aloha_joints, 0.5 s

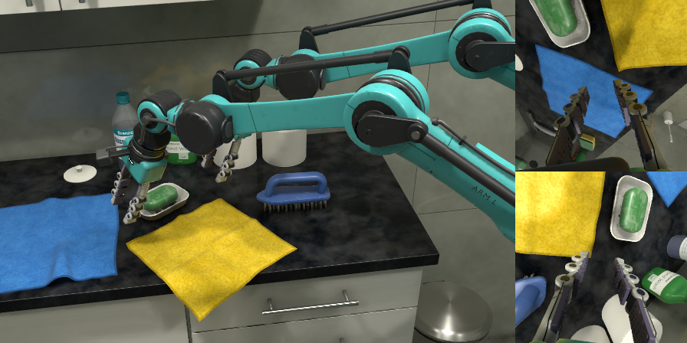R joints -18 63 107 2 68 -63, 814 81 98, 33 15 -93, 93 -20 30, 40. L joints 7 65 107 -4 64 -109, 867 300 98, 42 12 -90, -89 25 -38, 40. Torso joints 229. Camera -4 966 845, 52 -66 -54, -79 -61 -3
[0.123, 1.127, 1.868, -0.076, 1.125, -1.906, 0.35, -0.307, 1.103, 1.869, 0.043, 1.195, -1.092, 0.34, 0.229]

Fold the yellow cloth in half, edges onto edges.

[0.109, 1.038, 1.961, -0.066, 1.137, -1.754, 0.32, -0.310, 1.105, 1.870, 0.032, 1.205, -1.218, 0.34, 0.229]
